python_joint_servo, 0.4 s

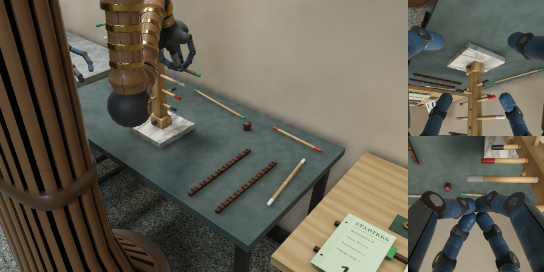R joints -26 -14 0 135 -12 -103 -13, 450 -114 1100, 34 -5 -94, 77 59 25, 8, tips 0 -14 176, 14 -2 177, -2 14 177, -14 2 177. L joints -49 -54 42 120 64 -58 -109, 333 324 980, 24 -49 -84, 37 84 -39, 120, tips 0 70 179, 70 0 179, 0 -70 179, -69 0 179. Torso joints 657. Camera -573 -857 1657, 70 44 -56, 53 -84 1
right.servo_j([-0.460, -0.250, -0.008, 2.355, -0.203, -1.806, -0.228])
right.gripper.move(0.008)
right.move_thumb(0.000, -0.014, 0.176)
right.move_index(0.014, -0.002, 0.177)
right.move_middle(-0.002, 0.014, 0.177)
right.move_ring(-0.014, 0.002, 0.177)
left.servo_j([-0.860, -0.951, 0.736, 2.087, 1.123, -1.014, -1.896])
left.gripper.move(0.120)
left.move_thumb(0.000, 0.070, 0.179)
left.move_index(0.070, 0.000, 0.179)
left.move_middle(0.000, -0.070, 0.179)
left.move_ring(-0.069, 0.000, 0.179)
torso.move(0.657)

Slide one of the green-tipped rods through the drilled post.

right.servo_j([-0.468, -0.237, -0.024, 2.341, -0.213, -1.809, -0.209])
right.gripper.move(0.000)
right.move_thumb(0.000, -0.009, 0.174)
right.move_index(0.004, 0.000, 0.171)
right.move_middle(0.000, 0.005, 0.171)
right.move_ring(-0.004, 0.000, 0.171)
left.move_index(0.069, 0.000, 0.179)
left.move_ring(-0.070, 0.000, 0.179)
